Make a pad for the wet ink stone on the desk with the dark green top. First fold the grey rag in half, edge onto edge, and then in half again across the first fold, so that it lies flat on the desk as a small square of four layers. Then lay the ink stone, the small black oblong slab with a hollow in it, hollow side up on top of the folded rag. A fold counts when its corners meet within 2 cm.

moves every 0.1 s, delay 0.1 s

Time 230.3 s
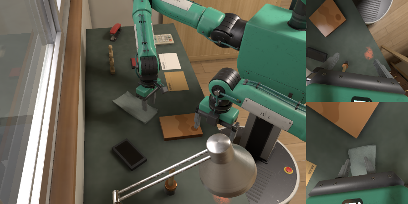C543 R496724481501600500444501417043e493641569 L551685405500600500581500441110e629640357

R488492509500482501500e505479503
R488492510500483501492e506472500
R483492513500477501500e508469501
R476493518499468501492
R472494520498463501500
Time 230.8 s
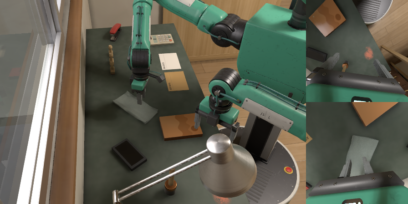C543 R488721486500600500478500402028e496629570 L551685405500600500581500441110e629640357

R471496520498462500500
R471498520499461500500
R471500520499462500500
R474502518499465500500
R478503516499469500500
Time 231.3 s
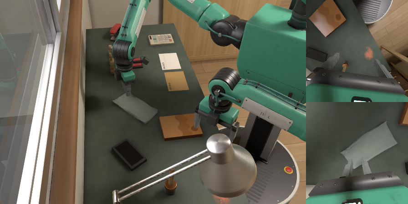C543 R470720498502600497552496415027e502621575 L551685405500600500581500441110e629640357

R483505512499476500500
R488507509500484500500
R494505505500491500500
hold
hold
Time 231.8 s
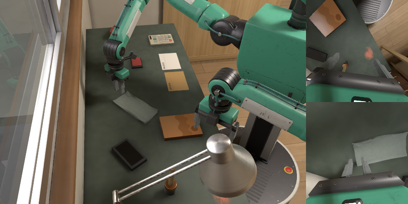C543 R464723502504600496573494432027e502623576 L551685405500600500581500441110e629640357

hold
hold
R504509502
R508519503
R508521503
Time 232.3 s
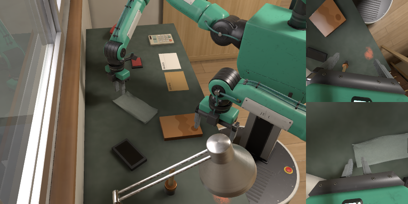C543 R465727503504600496573495432027e501625575 L551685405500600500581500441110e629640357

R505517502
R503512501
R502508500
R502503499
R503502498500500500495
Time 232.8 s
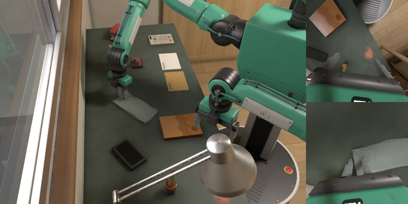C543 R466733503504600497573495432028e500628575 L551685405500600500581500441110e629640357

R504501497499500499500
R506501496498500498493
R506501496
R506502496498499499491
R506502496
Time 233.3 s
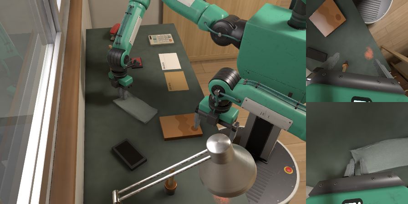C543 R468733502505600495573493432009e500628575 L551685405500600500581500441110e629640357

R504502498499500499495
hold
R502502500499500499500
hold
R502502500
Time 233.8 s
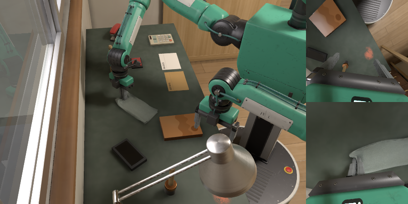C543 R469733501507600493573491433003e500628575 L551685405500600500581500441110e629640357

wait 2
R502500500
R502498500
R503491500
R504483498
R508475495
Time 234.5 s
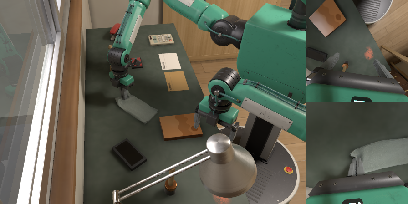C543 R469730500507600493573491433003e501626576 L551685405500600500581500441110e629640357

R512472491
R515474488
R516480486501500500500
R513486489502500502500
R509492494502500503500e497500495
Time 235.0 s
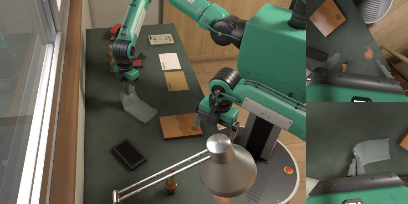C543 R476718494505600495573493432003e502623576 L551685405500600500581500441110e629640357

R505496497e498499496
hold
hold
hold
R507496495504500504500
R513493490508500508500
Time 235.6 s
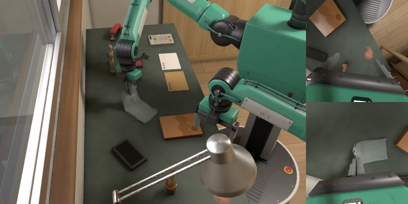C543 R477718493503600497573495432003e501622574 L551685405500600500581500441110e629640357

R514494488508499509500
R513496489507499508500
R513497490507500508500
R512497491507500508500
R511499492506500507500e488485472
